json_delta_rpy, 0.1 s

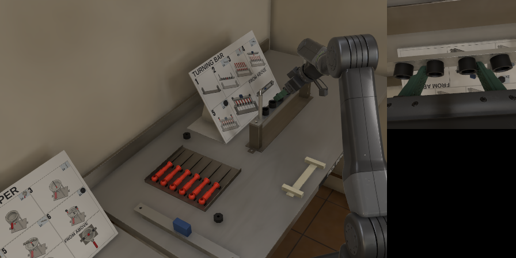R 775 -56 131, 50 42 -76, -64 77 0, 83. Base. Camera -460 473 962, 80 -11 -59, -20 -98 -9

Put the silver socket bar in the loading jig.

{"arm": {"position": {"x": 0.0, "y": 0.3, "z": -0.5}, "rotation": {"roll": -0.1, "pitch": 0.1, "yaw": 0.1}, "grip": 0.88}}
